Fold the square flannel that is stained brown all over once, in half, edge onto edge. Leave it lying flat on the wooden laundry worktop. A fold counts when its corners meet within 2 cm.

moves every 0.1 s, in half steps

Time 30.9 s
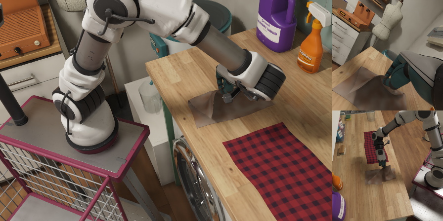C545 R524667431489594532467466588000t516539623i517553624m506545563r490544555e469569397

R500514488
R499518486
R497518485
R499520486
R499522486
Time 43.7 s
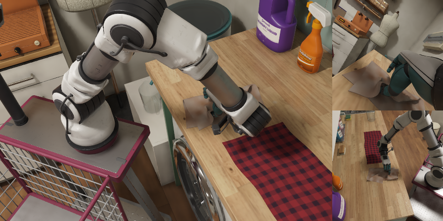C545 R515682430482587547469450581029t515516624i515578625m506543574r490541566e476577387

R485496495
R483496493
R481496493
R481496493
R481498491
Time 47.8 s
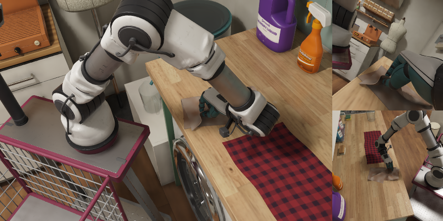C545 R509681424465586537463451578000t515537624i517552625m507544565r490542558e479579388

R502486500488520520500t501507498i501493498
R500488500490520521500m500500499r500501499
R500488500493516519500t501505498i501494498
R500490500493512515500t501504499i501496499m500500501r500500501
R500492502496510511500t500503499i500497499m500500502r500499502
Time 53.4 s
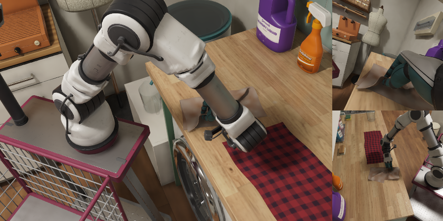C545 R510683422469584544493451587000t515537625i516553626m507544572r490541564e476578386

R496502497504500480500
R498502498503500484500
R498500498504500489500m500500501
R499498496503500492500t501501500i500499500
R499494494501500494500t501499500i500504500m500500501r500499501
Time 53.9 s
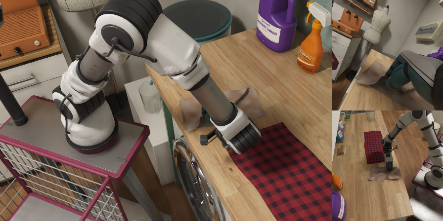C545 R510684422479586547487450586000t514537624i516553626m507544573r490541564e474577384

R499492492499500494500t501494500i499509500m500500501r500499502
R500490488497500493500t500497500i499507499
R501490482497498493500t500493500i499510500
R502488478497496495500t500496500i499505500
R505486474495494495500t500494500i499507500
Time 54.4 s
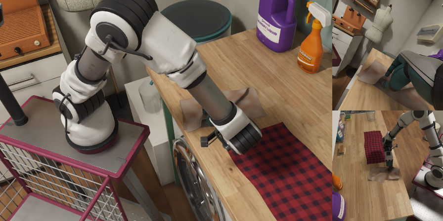C545 R511682418483588545483453586008t515530625i515564626m507544574r490540566e471575385

R505484472491494492500t500495500i500504500
R505478472488492490500t500495500i500505500
R505474474484490489500t500495500i500504500
R503468482481490491500t500496500i500504500
R502464488479490490500t500495500i500504500
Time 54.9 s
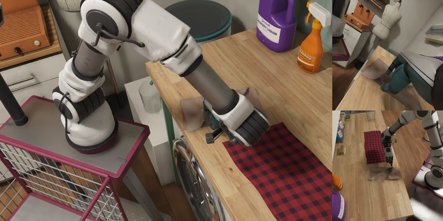C545 R513677411487594533473465590018t515523624i515570625m507544574r490540566e467571389

R499464496478490488500i500503500
R496466499480490486500i500502500
R495470505484494489500
R495478505489498494500
R495488503
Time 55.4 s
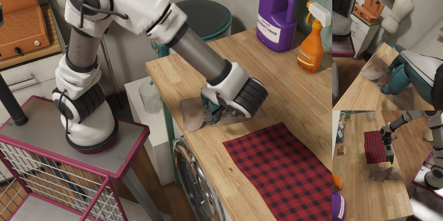C545 R513670411494598517465482592023t515520624i515573625m507544574r490540566e459564398

hold
hold
R498496502498498500500
R499496506498496500500
R500494512496494497500
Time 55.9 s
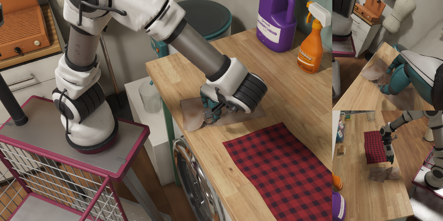C545 R513670412494599515464484592023t515520624i515573625m507544574r490540566e459563399

R503492517495490495500
R504492523493486493500
R505492527492484490500
R506492534490480488500
R508492536490478488500
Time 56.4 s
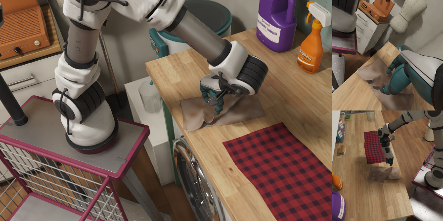C545 R515669418500600509452492587023t515520624i515573625m507544574r490540566e458562403

R509492540488476488500
R509492542486474487500
R510494548486472485500
R510498546486472485500
R510500546484472485500
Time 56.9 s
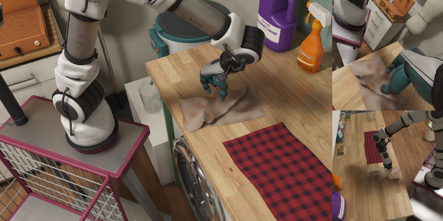C545 R519668429510599498433508574023t515520624i515573625m507544574r490540566e457560411

R510500546484472485500
R510502546486472485500
R508502544486472485500
R509504540486474485500
R507504538488476488500
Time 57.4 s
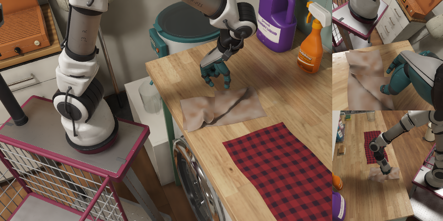C545 R523669440524596489419526553023t515520624i515573625m507544574r490540566e457559418

R506506534490480490500
R505504529492482490500
R504502523494484491500
R503502519493488493500
R500500512495492495500
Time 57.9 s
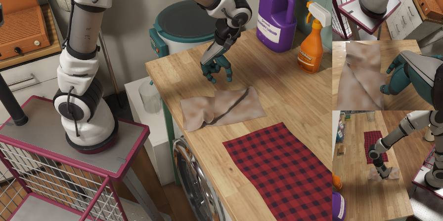C545 R525671447534593486415536538023t515520624i515573625m507544574r490540566e458560421

R499498508
hold
R498498502
R498498500
hold
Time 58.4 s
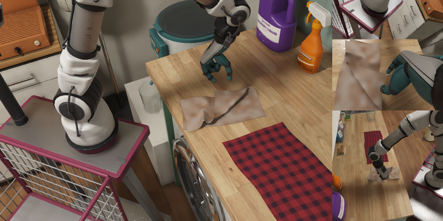C545 R525672448535593486414538536023t515520624i515573625m507544574r490540566e459560422

hold
R498498498502502502500
R498500498504506503500t500498500i500502500
R501504496505512505500
R501506496506518509500t500496500i499504500
R503510494508524512500i500503500
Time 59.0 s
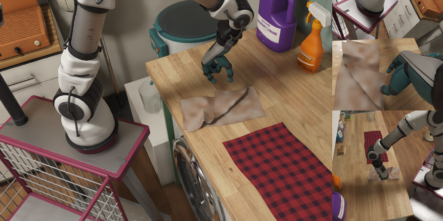C545 R526673448530594486416533543027t515518624i515575626m507544574r490540566e461561421

R503512492510528512500t500496500i500504500
R501516492510528514500
R501518492510528514500i500502500
R503520494510528514500
R503522492510528512500e531520473
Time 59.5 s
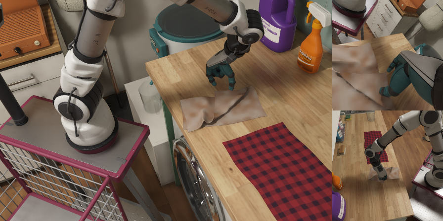C545 R526678447515598489427519565032t515514624i515580626m507544574r490540566e468565417

R503522494510524512500
R501520494508520510500
R501518496507514507500
R499516496504510503500
R498512498502504500500
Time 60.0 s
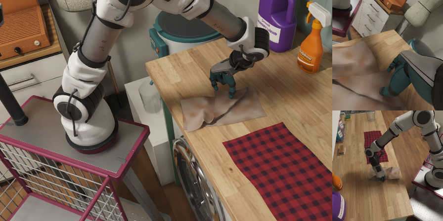C545 R527684446506600493437509577032t515514624i515580626m507544574r490540566e474568412

R496510499
R496506499
R496502499500500500500
R498500500
hold
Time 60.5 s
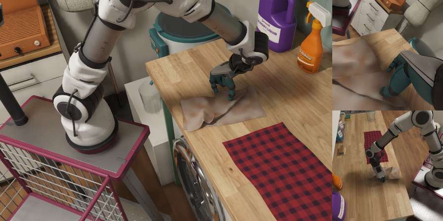C545 R527686446506600494438508578032t515514624i515579625m507544574r490540566e475569412

hold
R498498498500500500500t501504500i500496500r500500499
R501498496502500500500t501509499i501492499m500500498r500500497
R501500494t501510499i501491499m500500497
R501498496t500509499i500492499m500500497r500500497
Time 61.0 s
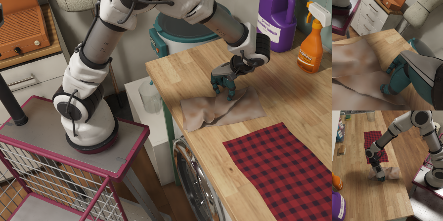C545 R527686445505600495437507578020t516523624i516571625m507544572r490540564e476570411

R501498496500500500500t500507499i500494499m500500497r500500497
Ri500495500m500500497r500500497
R499496496m500500497r500500497
R499496496i500499500m500500497r500501498
R498496498498500498500t500500501
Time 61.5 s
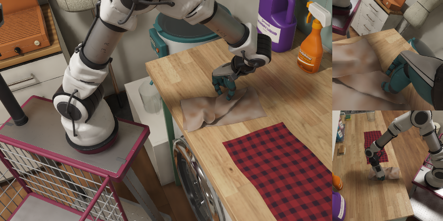C545 R528686444505600495438507578011t516528623i516566624m507544567r490541559e476570411

Rt500499501i500501500m499500500r500501500
Rm500500502r500500502
Rm500500503
Rt500501500i500499500m500500503r500500503
R496496499496500497500t500505499i500495499m500500501r500500501
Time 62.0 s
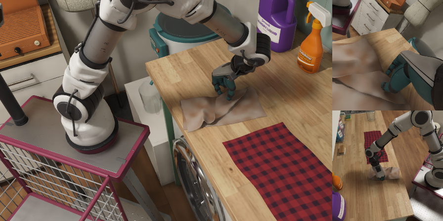C545 R528686445506600494438508578012t516528624i516566624m506544570r490541562e476570411

R493496503491500492500t500506499i500494499m500500497r500501498
R491496505489500492500t500505499
R491496505491500492500t500502500i500498500m500500497r500500497
R493498505493500495500t499499502i499502502m500500507r500499506
R493496505493500495500t499500502i499502502
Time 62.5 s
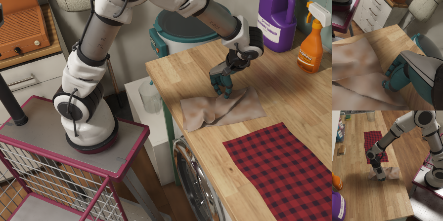C545 R527686446511598486438518577005t515532624i516561624m507543570r490540563e472567414

R491496505493500495500t500502501i500500501
R491498506493500493500t500504500i500497501r500500502
R493500507495500495500
R493498505t500504500i500497501
R493498503t500503499i500499499
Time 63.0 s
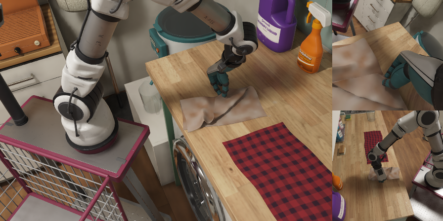C545 R526686447515597482439524576000t515537625i516556625m507544574r490540566e470566417

R494498501502500500500t501508498i501494498m500500498r500500498
R496498499t500510497i501492497m500500497r500500497
Rt500508498m500500497
Ri501494498m500500497r500500497
Rm500500497r500500497
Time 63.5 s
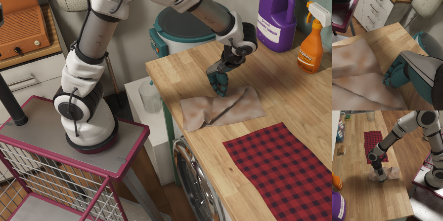C545 R525686447515597483439523576000t515539624i516555625m507544570r490540562e470566417

Rm500500497
R498494500m500500497r500500497
R498490500m500500497
R498486500m500500497r500501497
R498484498m500500497
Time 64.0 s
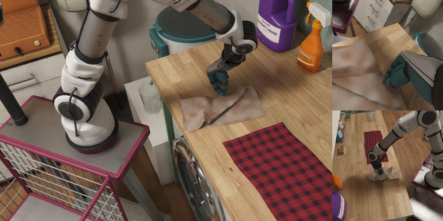C545 R525685447515597483439523576000t515540624i516555625m507544565r490541558e469565417

R501480496502498500500m500500497r500501498
R501476496504496503500m500501498r500501498
R503474494505496505500
R503474492507496505500r500501499
R508474489507496505500
